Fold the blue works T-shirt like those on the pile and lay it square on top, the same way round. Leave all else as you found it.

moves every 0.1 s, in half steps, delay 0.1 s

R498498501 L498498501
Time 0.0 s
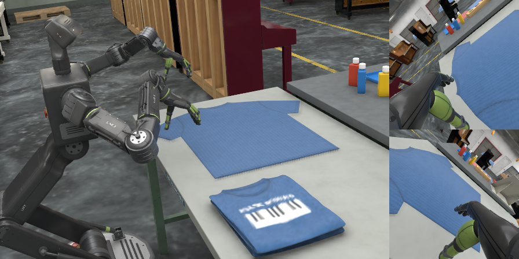C523 R470676673499600499594501534096t515488623i521606624m504606625r487607622l472604602e443660596 L464656768500600500406500467096t515512623i521394624m504394625r487393622l472396602e394637813

R501494490500502500500
R507488473500506500500
R512484458500510500500
R516482449500512500500
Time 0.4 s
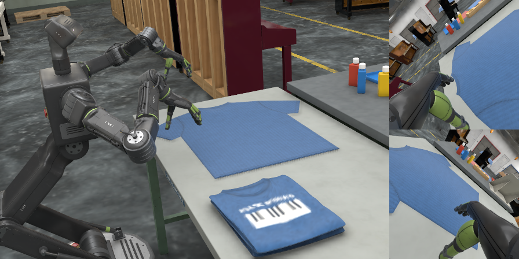C523 R472675669499600499595501531096t515488623i521606624m504606625r487607622l472604602e441659594 L464656769500600500406500467096t515512623i521394624m504394625r487393622l472396602e394637813

R519480445500514500500
R518478440499516498500
R520478435499516498500
R522476431502516499500
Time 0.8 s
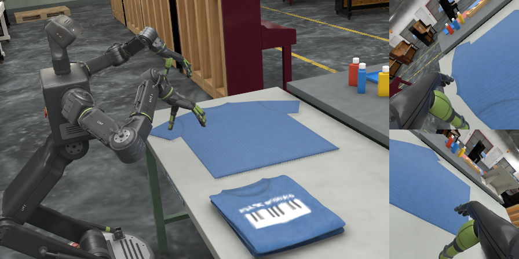C523 R476671657499600499598501521096t515488623i521606624m504606625r487607622l472604602e434653585 L464656768500600500406500467096t515512623i521394624m504394625r487393622l472396602e394637813

R524474426500518500500
R524472423500520500500
R528472421500520500500
R528470418499520498500
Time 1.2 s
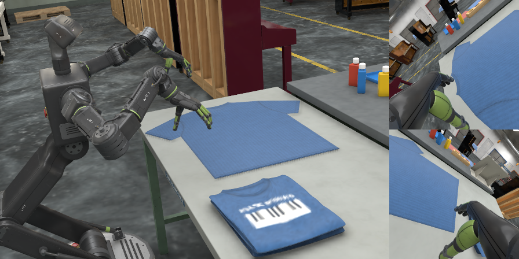C523 R482665640499600500600501507096t515488623i521606624m504606625r487607622l472604602e423646577 L464656768500600500406500467096t515512623i521394624m504394625r487393622l472396602e394637813

R528470414499520498500
R528470414500520500500
R528468414499522498500
R528468414499522498500
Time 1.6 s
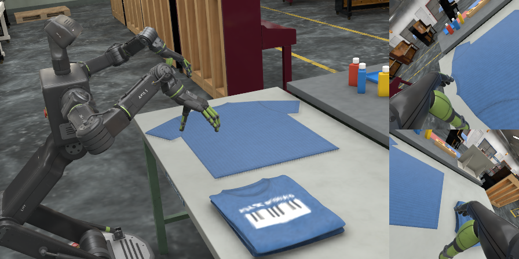C523 R489660621499600500600501491096t515488623i521606624m504606625r487607622l472604602e414638573 L464656768500600500406500467096t515512623i521394624m504394625r487393622l472396602e394637813

R528468414499522498500
R526468415500522500500
R527470417500520500500
R527472419499520498500
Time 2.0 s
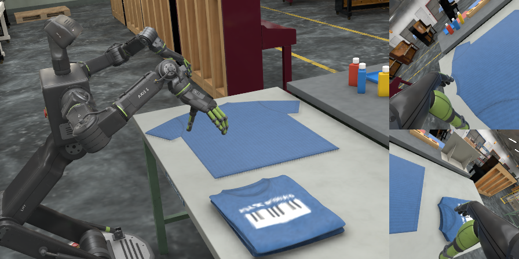C523 R496653601499600500597501475096t515488623i521606624m504606625r487607622l472604602e412636572 L464656768500600500406500467096t515512623i521394624m504394625r487393622l472396602e394637813

R524474423499518498500
R525474427499518498500
R522474431499518498500
R521476437497516499500
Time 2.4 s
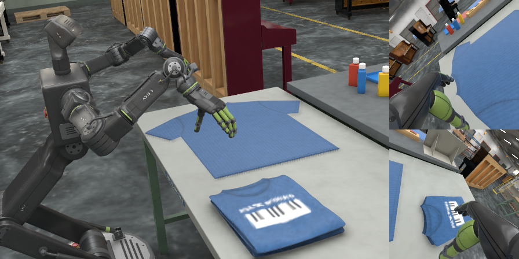C523 R502648584500600501592500461096t515488623i521606624m504606625r487607622l472604602e417640574 L464656768500600500406500467096t515512623i521394624m504394625r487393622l472396602e394637813

R519478442498514501500e539510519
R518480448498514501500e535502519
R515482451497514499500e529500518
R512484458499510498500e527502519
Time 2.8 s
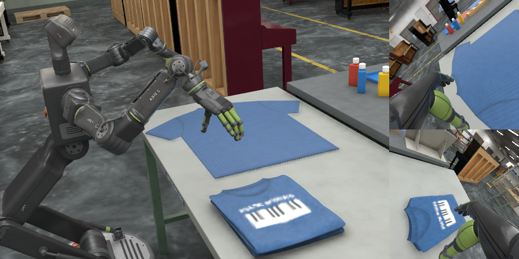C523 R507644571499600501587501451096t515488623i521606624m504606625r487607622l472604602e426643579 L464656768500600500406500467096t515512623i521394624m504394625r487393622l472396602e394637813

R507488473499506498500e522498513
R501494490e508500505
Re499498498
hold
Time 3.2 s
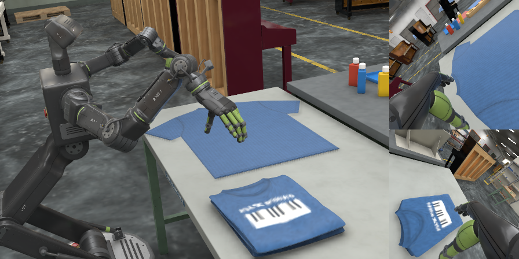C523 R509642566500600500585500448096t515488623i521606624m504606625r487607622l472604602e430643581 L464656768500600500406500467096t515512623i521394624m504394625r487393622l472396602e394637813

hold
R498496501 B499497500
B498488500
B495476500
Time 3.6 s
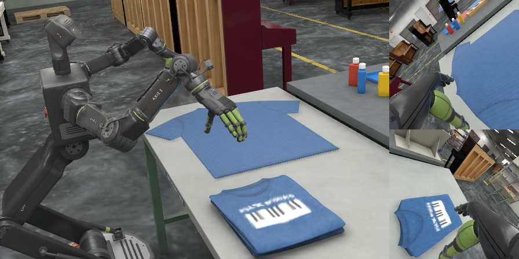C523 R509642566500600500585500448096t515488623i521606624m504606625r487607622l472604602e430642581 L464656768500600500406500466096t515512623i521394624m504394625r487393622l472396602e394637813

B493464500
B491456499
B490450499
B490447499
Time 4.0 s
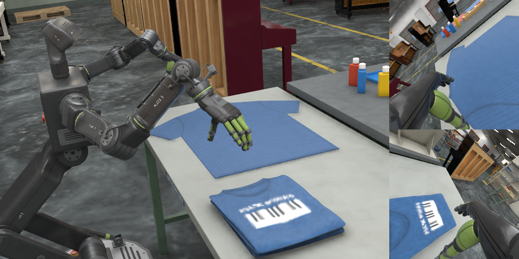C523 R511642548500600500585500448096t515488623i521606624m504606625r487607622l472604602e432642566 L467656750500600500406500467096t515512623i521394624m504394625r487393622l472396602e396637798

B490447500
L498500504 B490450500
B491455500
B493463499
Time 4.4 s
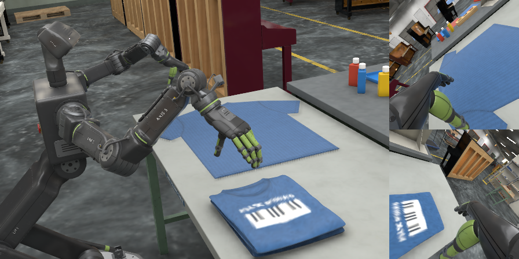C523 R515642524500600500585500448096t515488623i521606624m504606625r487607622l472604602e436642543 L471656727500600501406500467096t515512623i521394624m504394625r487393622l472396602e400637775

B495474499
B497486500
hold
hold
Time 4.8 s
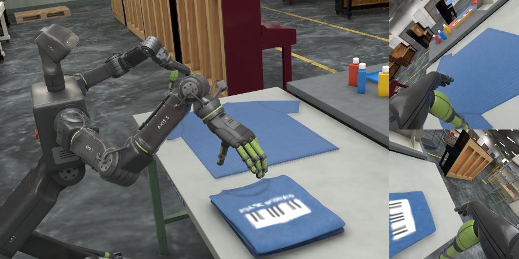C523 R516642514500600500585500447096t515488623i521606624m504606625r487607622l472604602e437642530 L472656717500600501406500467096t515512623i521394624m504394625r487393622l472396602e401637763

hold
hold
hold
hold
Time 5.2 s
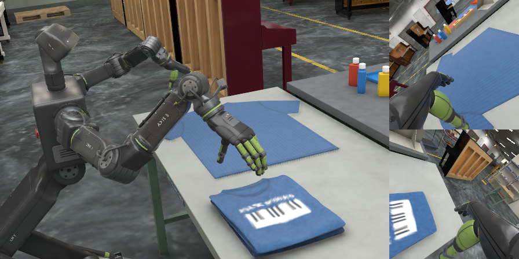C523 R516642515500600500585500448096t515488623i521606624m504606625r487607622l472604602e437642531 L472656718500600500406500467096t515512623i521394624m504394625r487393622l472396602e401637763

hold
hold
hold
hold
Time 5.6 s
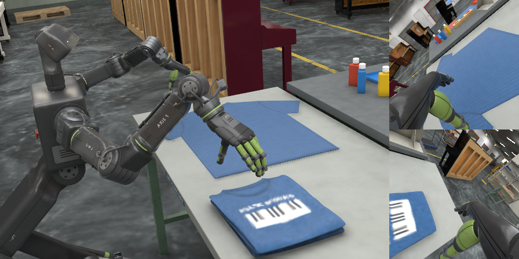C523 R516642515500600500585500447096t515488623i521606624m504606625r487607622l472604602e437642531 L472656718500600500406500467096t515512623i521394624m504394625r487393622l472396602e401637763

R496506516500496500500t500510501i500490501m500489500r500489500l500492504 L494504501500498500500t500490501i500510501m500511500r500511500l500508504
R494512536500492500500t500512501i500488501m500488500r500488500l500491505 L489510504500496500500t500489501i500512501m500512500r500512500l500509505
R492516549500490500500t500513501i500487501m500488500r500489500 L484514509500494500500t500487501i500513501m500512500r500512500
R492518553500490500500t500512500i500489500m500488500r500488500l501493503 L484514509500494500500t500488500i500511500m500512500r500512500l501507503
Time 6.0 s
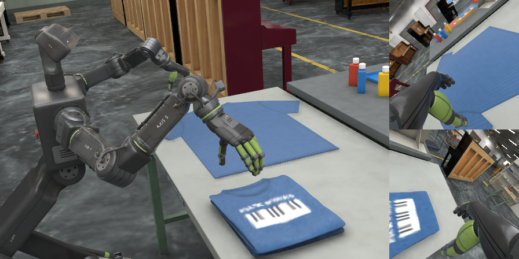C523 R515644520500600500587500451082t515498624i521595625m504596625r488596622l472597606e436643529 L471657718500600500406500465082t515502624i521405625m504404625r488404622l472403606e401638763

R491522556500488500500t500512500i500489500m500488500r500488500l501491503 L483516507500492500500t500488500i500511500m500512500r500512500l501509503
R492524561502486499500t500512500i500490500m500488500r500488500l501490502 L482520508500492500500t500488500i500510500m500512500r500512500l500510502
R490526566502486499500t500511500i500489500m500489500r500489500l500487501 L480522509500492500500t500489500i500511500m500511500r500511500l500513501
R491528571500484500500i500497500m500498500r500495500l500493500 L478522510500492500500i500503500m500502500r500505500l500507500
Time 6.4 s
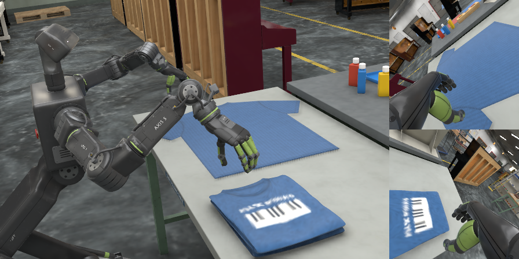C523 R514650533500600500591500459054t515512625i521582626m504582625r488582622l473585610e431644526 L468662720500600500409500459054t515488625i521418626m504419625r488418622l473415610e399640765

R492530577500484500500t500501500i500496500m500496500r500496500l500498500 L478522510500490500500t500499500i500504500m500504500r500504500l500502500
R491532580500484500500t500499500m500499500r500498500l500498500 L478524510500490500500m500501500l500502500
R489534581500482500500t501511498i500491499m500495499 L478526510500490500500t500490498i500508499m500505499
R489534583502482499500t500502500i500499500m500498500 L477526511500490500500t500497500i500501500m500502500
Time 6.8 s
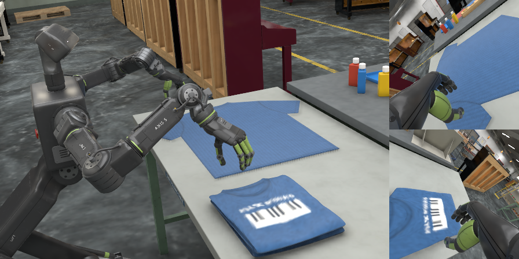C523 R512658549500600499596500471046t515516625i521576626m504577625r488577622l473579610e428644525 L463667722500600501412500453046t515485625i521424626m504423625r488423622l472421610e396643767

R489534588503482501500t500508499i500496499m500497499 L475526513500490500500t500492499i500504499m500503499
R489536588501480502500t499496500i500503500m500500501 L476528514500488500500t500503500i500498500m500500501
R490538589500480500500t500497500 L475528513500488500500t500503500i500498500m500499500
R490538589500480500500m500501500 L475528513500490500500
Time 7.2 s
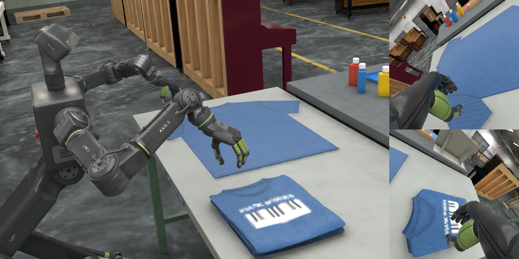C523 R510666568500600500599500485038t515521624i521573625m504575625r488576622l473578610e431647527 L458674724500600500416500445038t515479624i521427625m504425625r488424622l473422609e392646769

R489538588500480500500e530526524 L475528513498490501500
R489536588500482500500e532530527 L475528513500488500500
R491534587500482500500 L475526513500488500500
R490536585500482500500 L477526511500490500500
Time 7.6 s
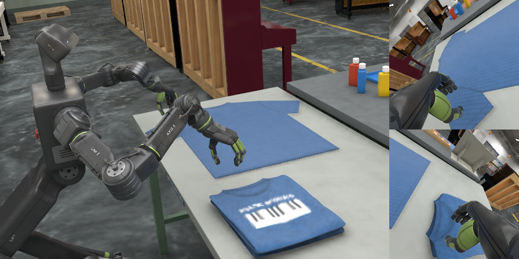C523 R508675588500600500600500500041t515519624i521575625m504575625r488576622l473578610e437654532 L453680727500600500421500438042t515482624i521425625m504424625r488424622l473422609e388649771

R489534583502482499500 L478526510500490500500e482504508
R488532579502482499500 L478524510500490500500
R491532575500484500500 L477522509500490500500
R492530572500484500500 L478522510500490500500
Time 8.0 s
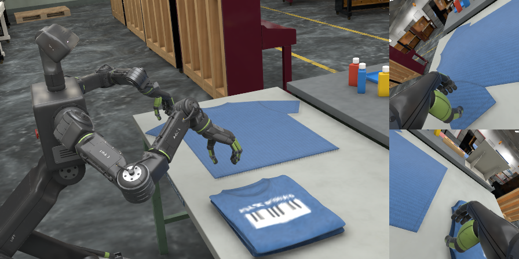C523 R506683606500600500599500514041t515519624i521575625m504575625r488576622l473578610e444662540 L449686729500600500426500433042t515482624i521425625m504424625r488424622l473422609e384651772

R493528567500484500500 L480522509500492500500
R492526561500486500500 L482520508500494500500
R491524556500488500500 L483518507500494500500
R491522552502490499500 L485516506500492500500
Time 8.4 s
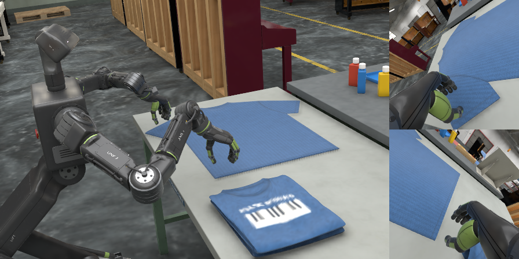C523 R505690620499600500597501525041t515519624i521575625m504575625r488576622l473578610e450669549 L445691731500600500430500428042t515482624i521425625m504424625r488424622l473422609e380653773

R494520545502490499500 L487514505500494500500
R495516538500492500500 L489510504500496500500
R495508524499494498500 L492504502
L496500500500498500500
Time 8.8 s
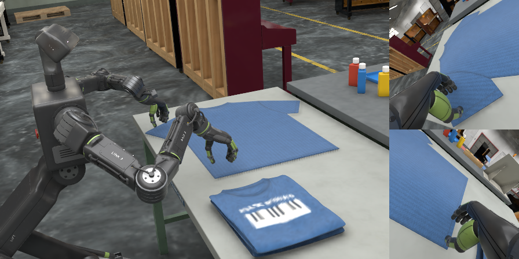C523 R504694630500600500595500531041t515519624i521575625m504575625r488576622l473578610e453673555 L443694733500600500433500425042t515482624i521425625m504424625r488424622l473422609e378654773

R499498498500500500500
L499498498
hold
hold
R497496499
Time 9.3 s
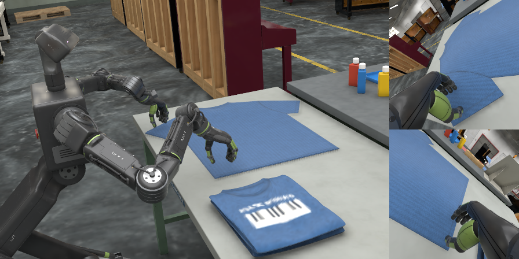C523 R504694630500600500595500532041t515519624i521575625m504575625r488576622l473578610e453673556 L443694733500600500434500425042t515482624i521425625m504424625r488424622l473422609e378655773

L497496499
hold
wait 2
R498512501 L497512499
R497526502 L496528498
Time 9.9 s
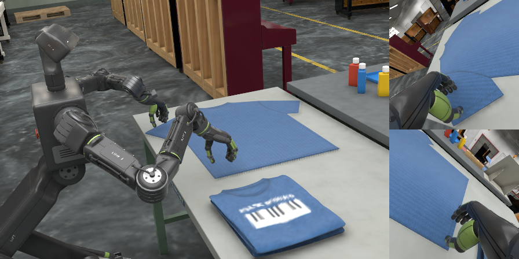C523 R504694630500600500595500532041t515519624i521575625m504575625r488576622l473578610e453673556 L442694732500600500434500425042t515482624i521425625m504424625r488424622l473422609e378654773

R497532502 L495534496
R497530502 L495530496
R498518501 L496518498
R498504501
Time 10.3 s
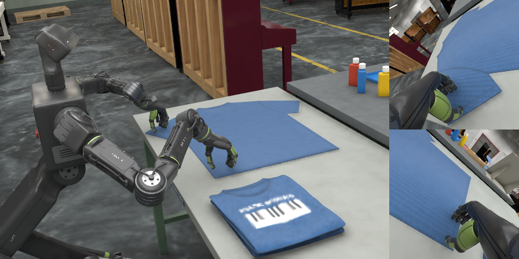C523 R503701631500600500595500532041t515519624i521575625m504575625r488576622l473578610e451675555 L442701732500600500434500425042t515482624i521425625m504424625r488424622l473422609e377658773

hold
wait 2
R497500499 L499500498
R497502499 L499504498
R499504498 L497506499
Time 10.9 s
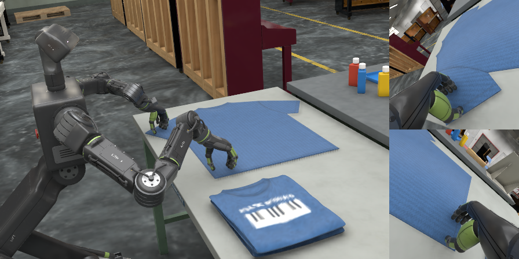C523 R503702631500600500595500532041t515519624i521575625m504575625r488576622l473578610e451676555 L442702732500600500434500425042t515482624i521425625m504424625r488424622l473422609e377658773

R500504500 L498504501
R500504500 L498504501
R498504501 L497506499
R497506499
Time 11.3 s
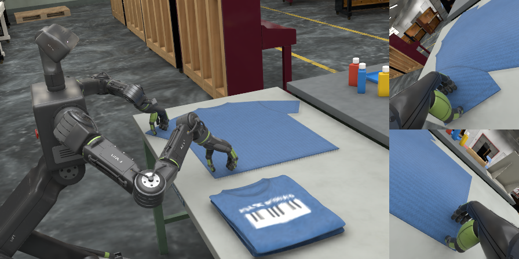C523 R503703631500600500595500532041t515519624i521575625m504575625r488576622l473578610e450676555 L442703732501600500434500425042t515482624i521425625m504425625r488424622l473422609e377659773

R498506501 L497504499t500500501m500500501
R500504500
R498504501
hold
